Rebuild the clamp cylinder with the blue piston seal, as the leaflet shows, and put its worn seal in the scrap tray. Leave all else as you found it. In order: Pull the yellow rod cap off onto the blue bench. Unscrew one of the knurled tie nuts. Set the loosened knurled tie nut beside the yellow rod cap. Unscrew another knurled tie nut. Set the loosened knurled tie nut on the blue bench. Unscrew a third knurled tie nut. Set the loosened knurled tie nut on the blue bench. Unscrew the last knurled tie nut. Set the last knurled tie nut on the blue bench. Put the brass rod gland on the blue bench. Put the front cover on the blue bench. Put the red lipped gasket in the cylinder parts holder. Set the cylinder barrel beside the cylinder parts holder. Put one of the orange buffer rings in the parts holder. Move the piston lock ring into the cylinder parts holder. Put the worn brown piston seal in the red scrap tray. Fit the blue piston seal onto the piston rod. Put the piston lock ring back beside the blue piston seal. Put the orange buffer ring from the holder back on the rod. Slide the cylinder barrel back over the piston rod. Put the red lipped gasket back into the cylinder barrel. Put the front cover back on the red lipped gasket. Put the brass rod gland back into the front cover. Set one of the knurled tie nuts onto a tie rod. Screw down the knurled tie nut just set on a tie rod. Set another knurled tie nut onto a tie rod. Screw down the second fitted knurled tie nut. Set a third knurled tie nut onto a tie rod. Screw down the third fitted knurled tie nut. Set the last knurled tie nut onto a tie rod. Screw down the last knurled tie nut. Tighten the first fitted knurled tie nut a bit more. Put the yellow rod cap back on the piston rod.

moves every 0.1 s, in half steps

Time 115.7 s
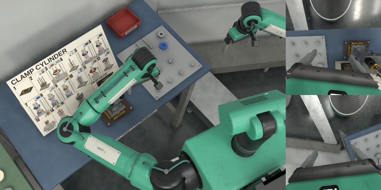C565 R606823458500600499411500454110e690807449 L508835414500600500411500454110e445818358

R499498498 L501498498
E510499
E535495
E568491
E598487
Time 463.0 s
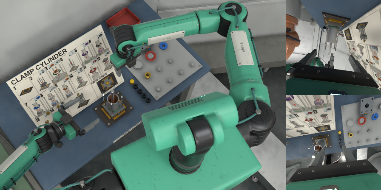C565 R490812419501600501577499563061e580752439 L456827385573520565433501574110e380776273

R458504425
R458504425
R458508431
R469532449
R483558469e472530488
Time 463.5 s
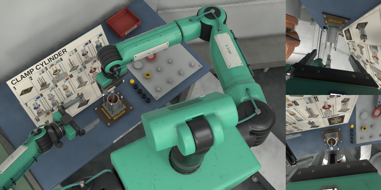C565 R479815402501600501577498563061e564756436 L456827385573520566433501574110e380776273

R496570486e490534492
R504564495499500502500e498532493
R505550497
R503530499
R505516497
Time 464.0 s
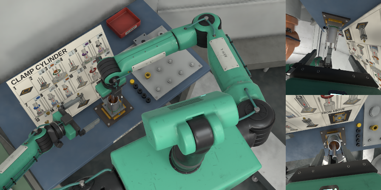C565 R478830400500600501577499563061e563763434 L456827385573520565433501574110e380776273

hold
hold
R502498501
hold
R503500499
R503502499
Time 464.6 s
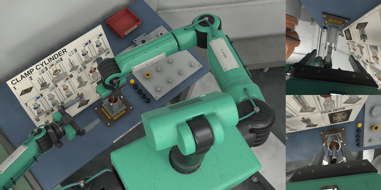C565 R478831400500600501577499563061e563764434 L456827385573520565433501574110e380776273

R503504499
R504506501
R503510503
R503514503
R502512501
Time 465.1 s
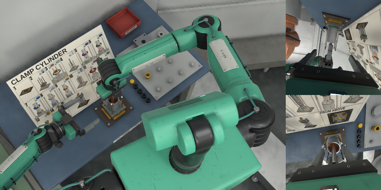C565 R478834400500600501577499563061e564765434 L456827385573520565433501574110e380776273

R504510499
R503506499
R503504499
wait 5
R504498499
hold
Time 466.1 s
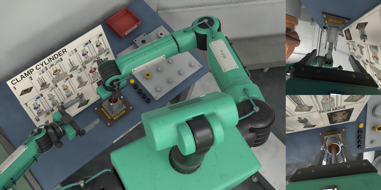C565 R479836400500600501577499563061e564766434 L456827385573520565433501574110e380776273

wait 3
R503500499
hold
R503502499
R503502499
R503504499
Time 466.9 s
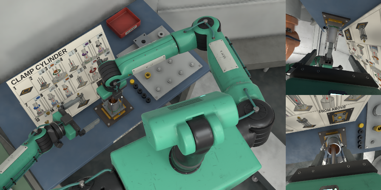C565 R479836400500600501577499563061e564766434 L456827385573520565433501574110e380776273

R502504501
R502504501
hold
R503500499
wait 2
R502500501499500502492
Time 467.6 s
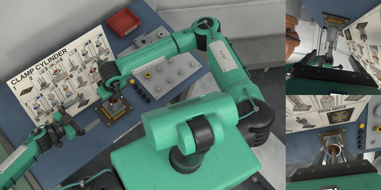C565 R478837401500600501577499563061e564767434 L456827385573520565433501574110e380776273

hold
R503498499500500500492
hold
R503498499500500500492
hold
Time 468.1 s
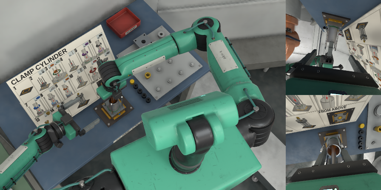C565 R478838401500600501577500564048e564767434 L456827385573520565433501574110e380776273

R503498499500500500492
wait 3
R503496499
R503494499
R503490499
R504488499
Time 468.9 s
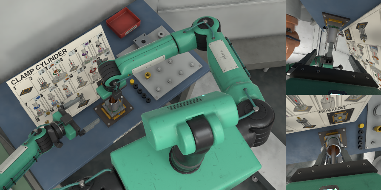C565 R478837401500600501577499564047e564767434 L456827385573520565433501574110e380776273

R504486499
R504486499
R503486499
R503486499
R503486499
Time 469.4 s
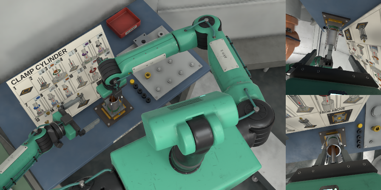C565 R478833401500600501577499564047e564765434 L456827385573520565433501574110e380776273

R504486499
R504486499
R504486499
R503488499
R503488499
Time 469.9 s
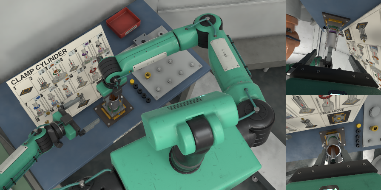C565 R479831401500600501577500563047e565764435 L456827385573520565433501574110e380776273

R503488499
R503490499
R504492499
hold
hold
